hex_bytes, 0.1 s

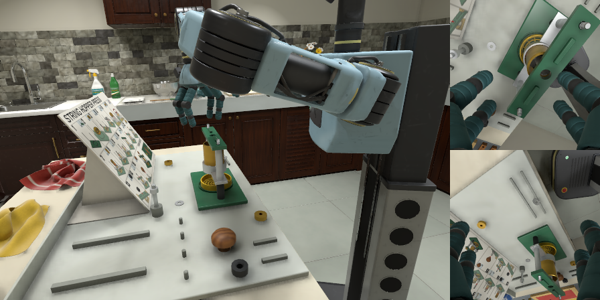R -29 127 976, -8 97 -25, 95 0 -31, 112, tips 18 -66 131, 19 66 131, -19 66 131, -19 -66 131. L -67 145 661, 4 100 -1, 73 -2 68, 67, tips 18 42 131, 19 -41 131, -19 -41 131, -19 41 131. Base. Camera 377, -1 34 94, 100 4 0

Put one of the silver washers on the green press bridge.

8008008008008008000008008008008008008008008008008008008008007C77FA7F67F973C5268008118018007F38008007E6800800818800800800800
